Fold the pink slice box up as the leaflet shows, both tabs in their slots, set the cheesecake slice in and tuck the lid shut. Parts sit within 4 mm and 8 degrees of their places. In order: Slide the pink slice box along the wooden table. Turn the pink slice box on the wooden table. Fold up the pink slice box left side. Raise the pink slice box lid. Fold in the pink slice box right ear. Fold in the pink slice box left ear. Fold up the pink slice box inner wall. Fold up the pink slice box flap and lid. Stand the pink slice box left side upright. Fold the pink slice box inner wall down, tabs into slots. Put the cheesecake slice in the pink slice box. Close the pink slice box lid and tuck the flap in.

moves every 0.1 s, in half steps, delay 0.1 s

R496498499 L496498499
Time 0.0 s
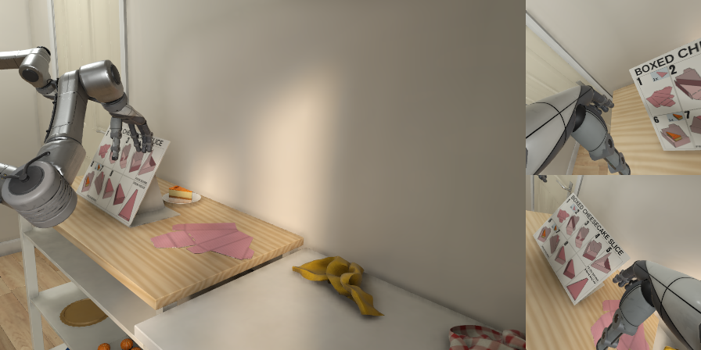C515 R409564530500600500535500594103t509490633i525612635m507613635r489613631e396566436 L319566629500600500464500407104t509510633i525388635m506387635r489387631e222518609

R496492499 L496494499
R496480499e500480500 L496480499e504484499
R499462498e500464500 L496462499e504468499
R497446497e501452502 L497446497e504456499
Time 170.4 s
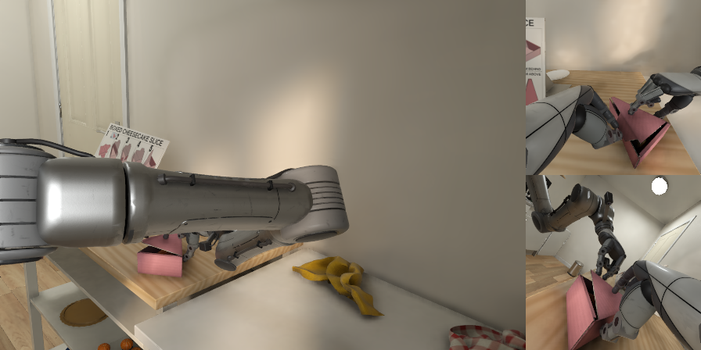C515 R450615492453581535434441548037t512511634i517582635m507547577r489543569e521552391 L428611494552582475456501410000t517461635i518440635m506453580r489457572e318613457

R498496500505500509500i499514500 L513500492t501497499
Rt500499500i500504500 L511498492t500499500
R498498500500502500500 L509498493
Ri500498500 L507496493
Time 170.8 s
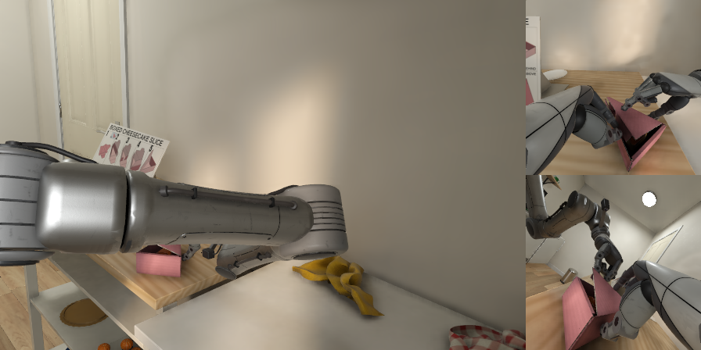C515 R450614492449577538438436546045t512509634i516594635m507547580r489543571e521555390 L430611493552582475456501410000t517459634i518440635m506453580r489457572e320614457

R498498498499500496500 L505496495
Li500499501
R498500498498500498500
R498500498
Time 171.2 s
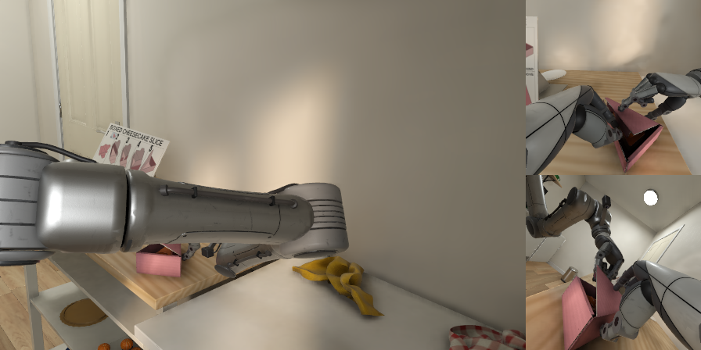C515 R450614492450578537437438546046t512509634i515594635m507547580r489543571e521554390 L431611492552582475456501410000t517459635i517440636m506453580r489457572e321614457

Ri501498501
hold
R496500499500498498500i501498501 L499500496500498500500i499499500
R493502497497494494500i501498500 L499504492500494500500
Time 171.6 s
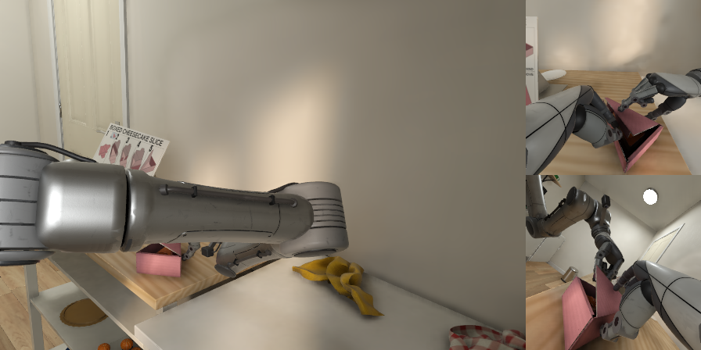C515 R450614492450578537437438547045t512509634i516594636m507547580r489543571e521554391 L431611492552582475456501410000t517459635i517440636m506453580r489457572e321614457

R493502495494492489500i501498500 L499506490500492500500
R493502495492494487500i501498500 L497506490
R495502495490496487500 L497506494500498500500
R495502497490498485500 L495504497
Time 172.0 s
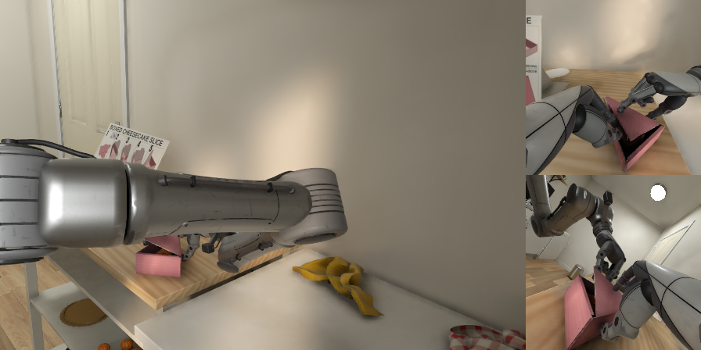C515 R449615492455584531431445547045t512509634i516593636m507547580r489543571e519547394 L431612491553582477460500408000t517459635i517439636m506453580r489457572e321616454

R495502497490500485500 L494502501
R493500497492500487500i501497500 L488498504i500500499
R493500497492500487500 L483496507
R495500497492500487500 L477490508
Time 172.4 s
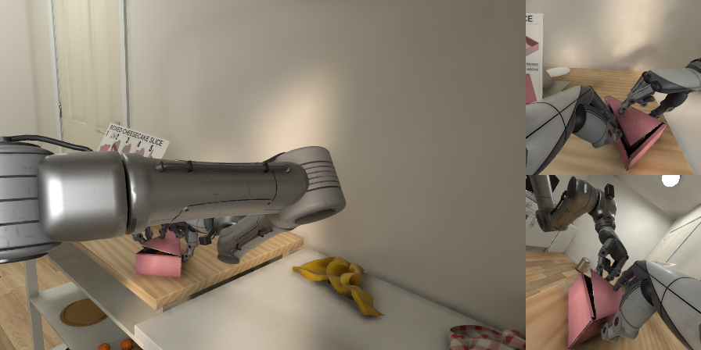C515 R449616491462589526426454549045t512509634i517593636m507547580r489543571e518540398 L430613492553582477460500408000t517459635i517439635m506453580r489457572e320616454

R495502497492500487500i500498500 L475486508
R495502497492500487500 L475484508i500500501
R495502497492500489500 L479482505
R498502498492500489500 L481478505e484486515
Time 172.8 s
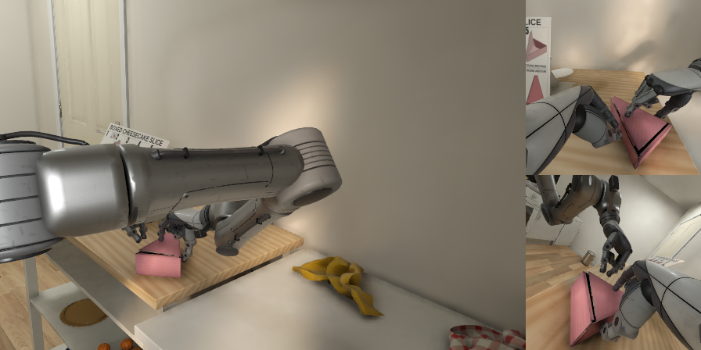C515 R448616491469593521423463552045t512509634i517593635m507547580r489543571e516534401 L425610494553582477460500408000t517459635i517439636m506453580r489457572e316614455

R500504498495500491500 L483476505e487484518
R500504500495500493500 L485472506
R500506500i500496500 L489470506
L492470503
